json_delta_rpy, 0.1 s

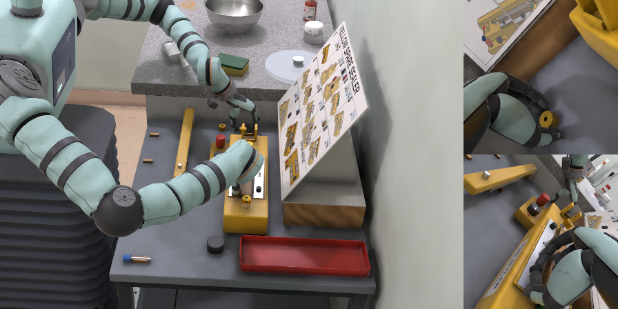R 497 -97 865, 0 9 -100, 5 100 9, 2, tips 15 28 91, 17 47 92, 6 38 52. L 509 229 816, 0 0 -100, -99 -16 0, 28, tips 12 -19 105, 18 -60 105, 4 -60 106. Base. Camera 491 -1170 1769, -1 80 -60, 100 4 4

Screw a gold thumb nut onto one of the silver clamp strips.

{"right": {"thumb": {"thumb_x": 0.0, "thumb_y": -2.0, "thumb_z": 0.5}, "index": {"index_x": 0.0, "index_y": 2.5, "index_z": 1.0}}, "left": {"grip": 0.21, "thumb": {"thumb_x": -0.2, "thumb_y": -1.0, "thumb_z": 0.0}}}
